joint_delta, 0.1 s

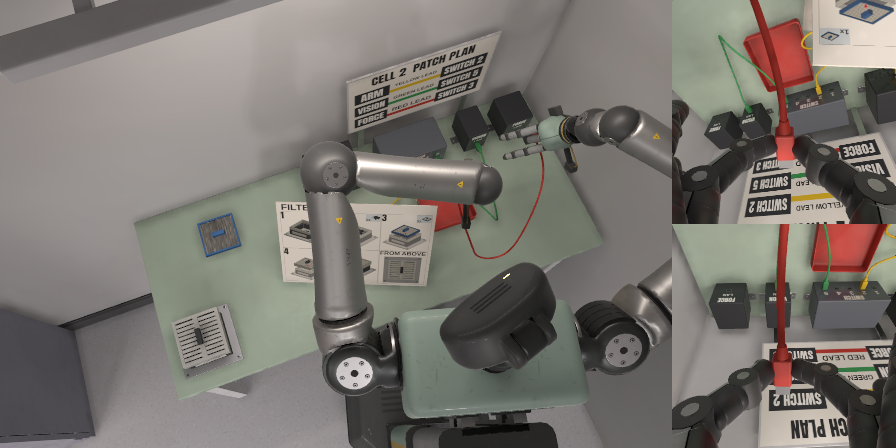R joints 124 57 -114 115 -64 2 38, 590 -255 391, 43 17 -89, -35 94 1, 9, tips 0 -16 145, 23 86 142, 0 11 146, -23 78 145. L joints 126 7 -102 116 -70 8 99, 469 -49 395, 35 -8 -93, 17 98 -1, 9, tips 0 15 145, 23 -77 146, 0 -12 146, -23 -87 141. Torso joints 869. Base. Camera -33 239 1620, 33 0 -94, -8 -100 -3

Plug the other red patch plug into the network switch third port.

R502503501505498500501491t500509497i500502498m500484492r500500500 L502499502503499501504491t500490496m500516493r500499499 B537504503
